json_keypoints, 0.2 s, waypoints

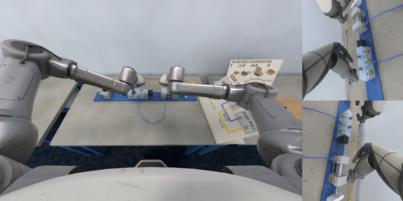R 654 -127 174, 30 -43 -85, 58 79 -20, 14, tips 16 29 122, 18 72 124, 7 47 80, -11 44 71. L 650 115 173, 29 43 -85, -59 78 19, 13, tips 16 -30 122, 18 -72 124, 7 -47 80, -11 -44 71. Base. Head 0 53. Camera 126 0 714, 60 0 -80, 0 -100 0
{"right": {"points": [618.2, -75.3, 275.9, 644.0, -140.6, 177.2, 663.8, -114.0, 170.5], "thumb": [16.2, 29.3, 122.4], "index": [17.6, 72.0, 123.9], "middle": [7.1, 46.8, 79.9], "ring": [-10.8, 43.8, 70.9]}, "left": {"points": [614.4, 62.6, 275.4, 639.9, 127.8, 176.5, 659.7, 101.6, 170.0], "thumb": [16.3, -29.7, 122.1], "index": [17.6, -72.1, 123.5], "middle": [7.0, -46.6, 79.9], "ring": [-10.9, -43.8, 71.1]}, "base": [0.0, 0.0, 0.000], "head": [0.000, 0.929]}

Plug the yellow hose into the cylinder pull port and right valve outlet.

{"right": {"points": [620.6, -76.0, 275.2, 645.8, -141.1, 176.1, 665.7, -114.1, 169.3], "thumb": [16.6, 29.3, 122.7], "index": [17.7, 72.3, 123.9], "middle": [7.0, 47.1, 79.3], "ring": [-10.8, 43.7, 70.3]}, "left": {"points": [616.0, 62.4, 274.2, 641.7, 127.5, 175.3, 661.3, 100.9, 168.7], "thumb": [16.6, -29.3, 121.9], "index": [17.1, -72.3, 123.7], "middle": [7.0, -46.7, 80.1], "ring": [-10.9, -43.8, 71.2]}, "base": [66.7, -11.3, -0.003], "head": [-0.003, 0.929]}
